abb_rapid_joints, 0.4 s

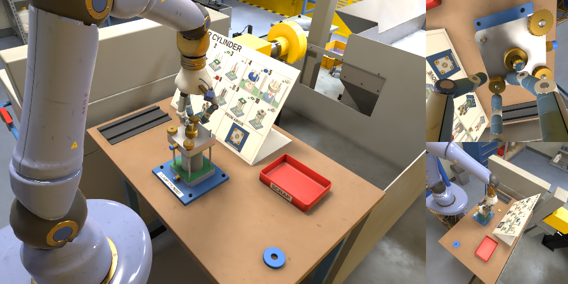R joints 5 15 21 104 -6 62 -111, 471 91 166, 0 0 -100, -63 78 0, 35, tips 0 -26 147, 22 12 146, -23 13 147. Torso joints 514. Base. Camera 1 -407 646, 57 52 -64, 69 -72 3
MoveAbsJ [5.4,15.5,21.1,104.0,-6.1,61.7,-111.2], vmax, fine, tool0;
g_MoveTo 35.2;
Set_thumb [0.0,-25.8,146.7];
Set_index [21.7,12.3,146.3];
Set_middle [-22.8,12.7,146.7];
Set_torso [513.7];
Set_base [0.0,0.0,0.0];

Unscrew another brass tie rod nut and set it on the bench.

MoveAbsJ [1.3,15.1,16.2,104.0,-4.7,61.5,-79.9], vmax, fine, tool0;
g_MoveTo 36.1;
Set_thumb [0.0,-25.6,146.5];
Set_index [21.8,12.4,146.3];
Set_middle [-23.4,12.6,146.5];
Set_base [0.1,-0.1,0.0];
